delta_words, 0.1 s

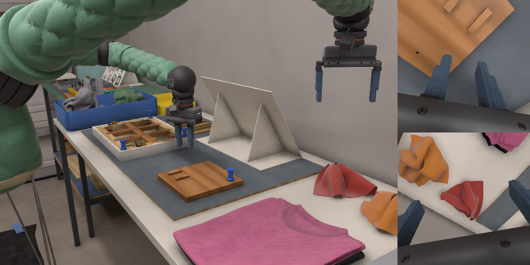R 341 209 901, 0 100 0, -98 0 19, 110. L -61 411 1186, -1 100 0, -87 0 50, 32. Base. Camera 530, -1 30 95, 100 4 0

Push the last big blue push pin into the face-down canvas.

R right 0 tipaway 0 L right 49 near 34 tipaway 0 B500500500
